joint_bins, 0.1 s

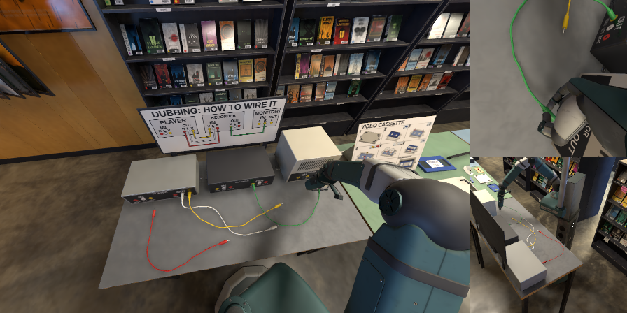R joints -37 41 100 24 -101, 524 310 41, 61 -28 -74, -47 63 -62, 2, tips 18 34 107, 19 56 107, 7 45 63. Torso joints 665. Base. Head 57 51. Camera -19 237 750, 34 52 -78, 84 -54 0

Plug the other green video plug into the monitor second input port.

127 129 126 130 120 0 128 128 128 128 128 128 128 128 128 128 128 128 128 128 128
